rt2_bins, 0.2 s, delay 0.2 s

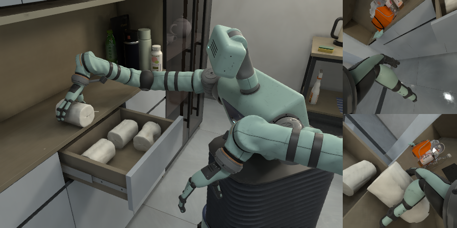R 740 -244 851, 6 6 -100, 73 68 8, 81, tips 13 -27 93, 18 106 94, 3 106 95. L 479 300 860, -1 0 -100, -100 0 1, 81, tips 13 10 103, 18 -89 104, 3 -89 105. Camera 715 721 1367, -30 -82 -49, -94 34 1

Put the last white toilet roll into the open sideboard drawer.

0 128 128 128 128 128 128 0 128 132 131 128 122 132 128 123 131 128 128 128 128 128 128 0 128 128 128 128 128 128 128 128 128
